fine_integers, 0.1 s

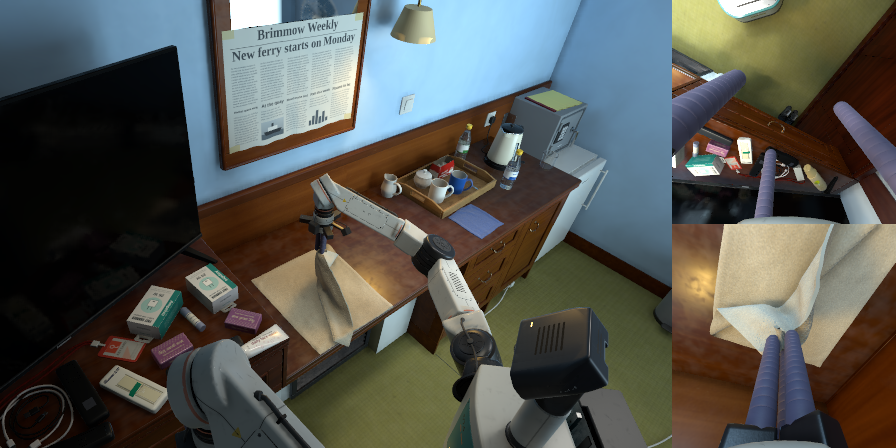R 495 -717 178, -1 2 -100, -38 92 2, 9. L 575 146 481, 0 0 -100, 0 100 0, 116. Camera 453 425 1205, 0 -78 -62, -99 -7 9
49482,-71722,17825,6152,-30735,-295,900,57461,14646,48119,4,-31409,-38,11600

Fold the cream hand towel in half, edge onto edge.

54268,-71233,16974,6211,-30726,-85,420,57413,14710,48127,2,-31400,-36,11600
